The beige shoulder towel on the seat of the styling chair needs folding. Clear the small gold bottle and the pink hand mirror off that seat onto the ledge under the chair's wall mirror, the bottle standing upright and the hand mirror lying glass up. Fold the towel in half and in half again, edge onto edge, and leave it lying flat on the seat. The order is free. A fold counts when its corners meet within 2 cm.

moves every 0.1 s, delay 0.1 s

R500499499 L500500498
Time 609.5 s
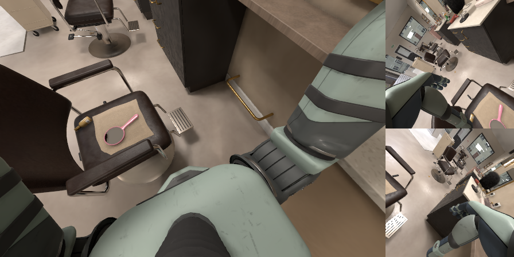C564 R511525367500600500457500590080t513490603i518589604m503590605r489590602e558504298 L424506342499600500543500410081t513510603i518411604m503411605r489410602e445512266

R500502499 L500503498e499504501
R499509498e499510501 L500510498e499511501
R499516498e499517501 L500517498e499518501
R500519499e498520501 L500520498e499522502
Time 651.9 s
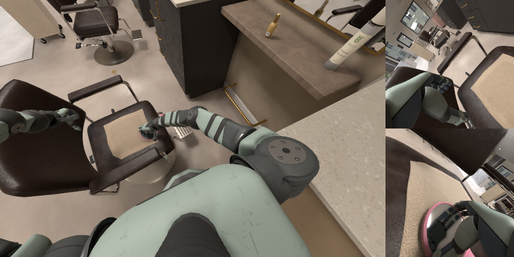C564 R428696338488599490405491530080t514475595i518599598m503599600r489597599e508605317 L370630325500600500552500415063t513499605i518422605m504423605r490422602e389541245

Rt499508504i499490504m500496501
Rt499509504i499488505m500494502
Rt499511504i499486506m500493502
R502498500
R502494500t498512505i499485506m500492502r500496502
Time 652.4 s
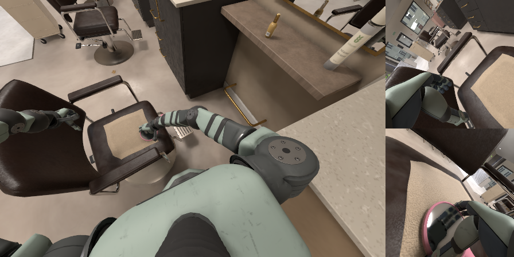C564 R428696338488599490405492530080t515478597i518601598m503600600r489598598e508605317 L370630325500600500552500414063t513499605i518422605m504423605r490422602e389541246

R502488500t498513506i499484507m500491503
R502481500t498514506i499483507r501495502
R503477501t498516506r501494502e509483516
R503477500
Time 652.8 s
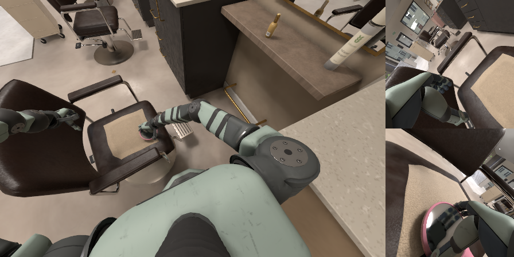C564 R429690338488599490405492531080t515477597i518600599m503599601r489597599e511599323 L370630324500600500552500414063t513499605i518422605m504423605r490422602e389541245

R502484500t498519506i499482506m501491502
hold
Rt498520507i499481507m501490502
hold
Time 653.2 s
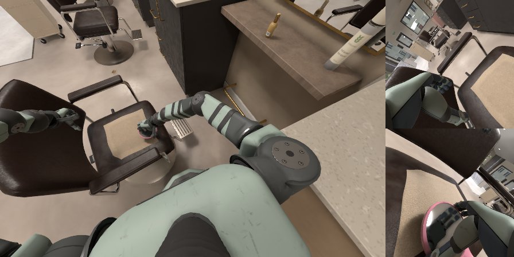C564 R429686338488599490405492531080t516478597i518600598m503599601r489597599e513596325 L370630324500600500552500414063t513499605i518422605m504423605r490422602e389541245

Rt497522507i499479507m501489502r501494502
hold
R503490503500501500500t497525507i499478507m501488502
R507474508500503500500
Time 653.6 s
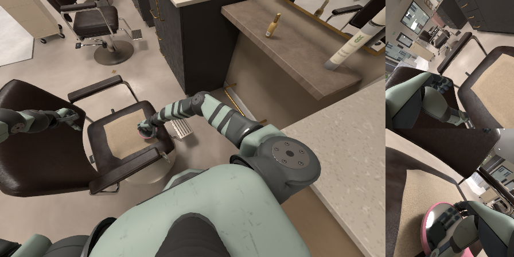C564 R430685339488599490405492531080t516478597i518600599m503598601r489597599e513595326 L370630324500600500552500414063t513499605i518422605m504423605r490422602e389541245

R513465519500505500500
R521467528500507500500
R526472536500509500500
R528474539500509499500
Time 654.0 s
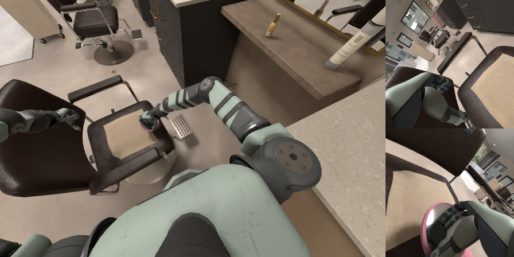C564 R437672350487599491409492541080t516478597i519600599m503598601r488597599e522583334 L370630324500600500552500414063t513499605i518422605m504423605r490422602e389541245

R528475539500509499500
R529475539499510499500e524487509
R530475538499510499500e523489508
R531475538500511499500e520485506
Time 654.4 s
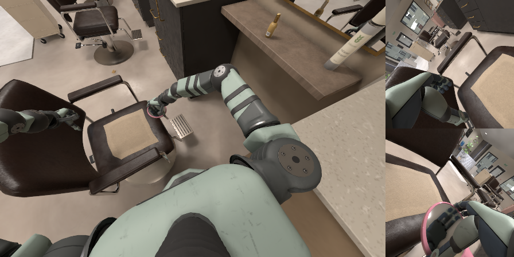C564 R451660369488599492417494555080t516478597i519600599m503598601r488597599e532576338 L370630324500600500552500415063t513499605i518422605m504423605r490422602e389541245

R532474536500511500500
R534474533500512499500
R536474531499512499500
R537474528499513499500
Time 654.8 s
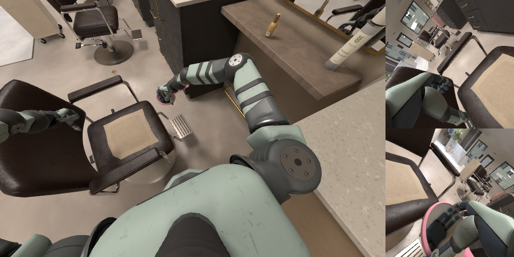C564 R463651382487599494426495567080t516478597i519600599m503598601r488597599e542568340 L370630324500600500552500414063t513499605i518422605m504423605r490422602e389541245

R540473526500514499500
R542472523500514499500
R543472520499514499500e527487498
R544473516499515498500
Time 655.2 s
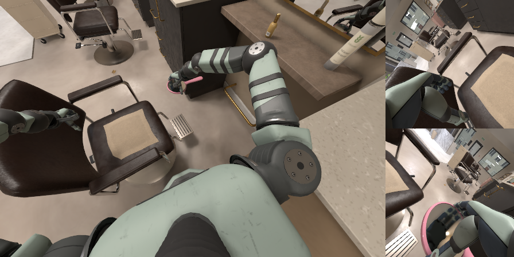C564 R483638394488599495444497583080t516478597i519600599m503598601r488597599e554561339 L370630324500600500552500414063t513499605i518422605m504423605r490422602e389541245

R546473514500516498500
R545473512500515499500t496524507m501488503r502494502
R546473511499516499500
R547473511499516498500
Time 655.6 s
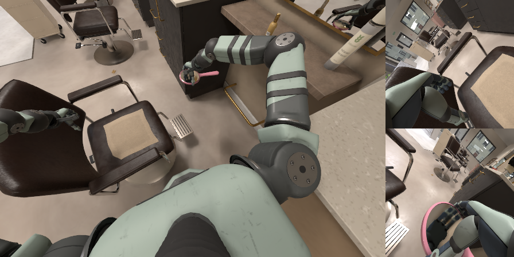C564 R500628399488599497463498593080t515478597i519600599m503599601r489597599e566554336 L370630324500600500552500414063t513499605i518422605m504423605r490422602e389541245

R546473510499515498500
R545473510499515499500
R546473510500516499500
R546473510500516498500e513493493
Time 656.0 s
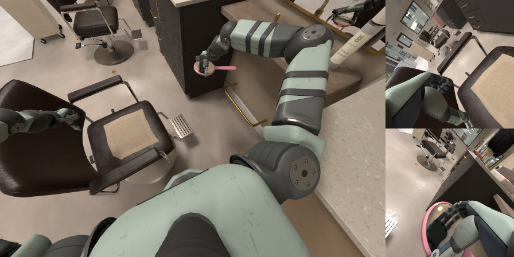C564 R520617404489599499485500599080t515478597i519600599m503599601r489597599e574548332 L370630324500600500552500414063t513499605i518422605m504423605r490422602e389541245

R546473510499516498500
R546473510499516498500
R546473510499516498500t498523507i498478507
R546473510499516499500
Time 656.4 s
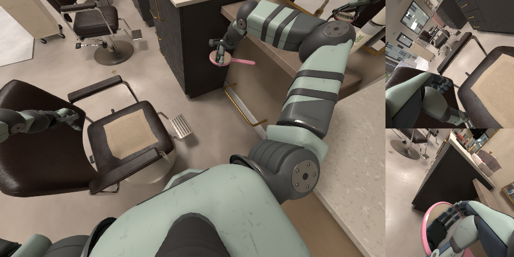C564 R540606409491600500509501600080t515478597i519600599m503598601r489597599e579545329 L370630324500600500552500414063t513499605i518422605m504423605r490422602e389541245

R546473509500516499500
R547475508500515498500
R548476506499515498500
R549478504499516498500
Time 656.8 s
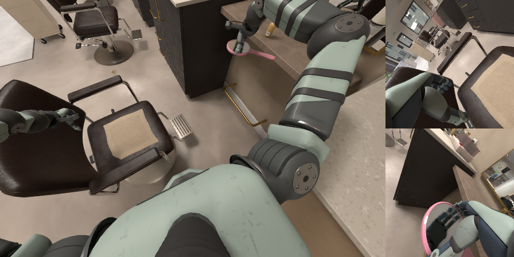C564 R561596413493600500532502595080t515478597i519600599m503598601r489597599e579541327 L370630324500600500552500414063t513499605i518422605m504423605r490422602e389541245

R549481501500516498500
R551484498500516498500
R552487495499515498500
R552491492499514499500
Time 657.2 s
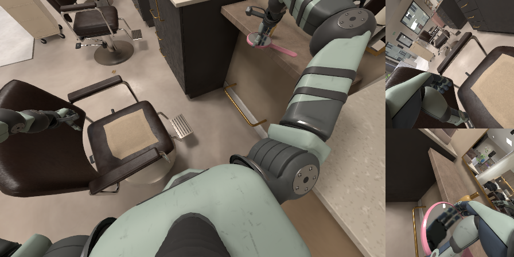C564 R583589414495600501554502584080t515478597i519600599m503598601r489597599e579540326 L369630324500600500552500414063t513499605i518422605m504423605r490422602e388541245

R552494489499514499500
R552498485500514498500
R551500483500513498500
R551501481499512499500
